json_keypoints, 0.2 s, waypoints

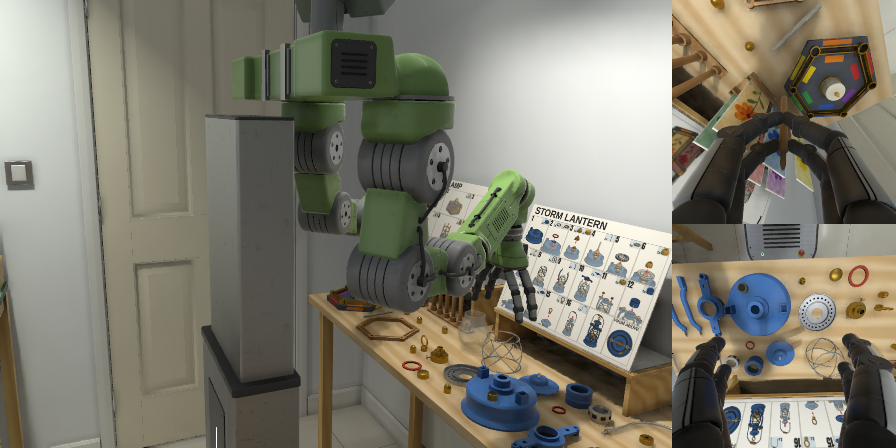R 460 6 1015, 0 0 -100, 0 100 0, 126, tips 18 -74 147, 18 74 147, -18 74 147, -18 -74 147. L 512 622 973, 16 20 -97, -81 59 -1, 0, tips 18 4 146, 18 -7 146, -18 -11 146, -18 11 146. Base. Camera -345 -928 1431, 39 90 -20, 92 -39 2
{"right": {"points": [459.7, 5.9, 1135.1, 459.7, -67.2, 1015.1, 459.7, 78.9, 1015.0], "thumb": [18.4, -73.8, 146.7], "index": [18.4, 73.6, 146.7], "middle": [-18.4, 73.6, 146.7], "ring": [-18.4, -73.6, 146.7]}, "left": {"points": [493.4, 598.1, 1089.6, 504.0, 628.0, 973.4, 520.1, 616.2, 973.6], "thumb": [18.4, 3.7, 145.9], "index": [18.4, -7.1, 146.1], "middle": [-18.4, -11.3, 146.2], "ring": [-18.4, 10.9, 146.1]}, "base": [0.0, 0.0, 0.000]}

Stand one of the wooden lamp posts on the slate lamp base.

{"right": {"points": [459.5, 5.8, 1135.2, 459.6, -67.4, 1015.3, 459.5, 78.7, 1015.1]}, "left": {"points": [483.3, 646.7, 1090.9, 492.5, 678.0, 974.9, 509.6, 666.8, 975.1], "thumb": [18.4, -5.7, 141.3], "index": [18.4, 8.4, 138.6], "middle": [-18.4, 4.9, 138.4], "ring": [-18.4, -5.3, 138.5]}}
